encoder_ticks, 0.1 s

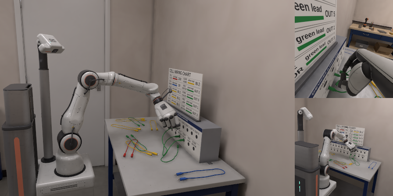R joints -6 12 95 -68 78 106, 689 -87 127, 44 -4 -90, -11 -99 -1, 0, tips 26 52 154, 26 78 156, 9 64 88, -14 62 79, -31 60 72. Torso joints 284. Base. Camera 37 -1193 573, 37 91 -20, 93 -37 4
1975,2181,3126,1271,2934,3259,0,26,52,154,26,78,156,9,64,88,-14,62,79,-31,60,72,284,0,0,2048

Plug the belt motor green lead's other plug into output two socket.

1981,2207,3077,1286,2981,3178,0,28,61,149,27,71,152,9,65,88,-15,62,79,-31,60,72,284,0,0,2048
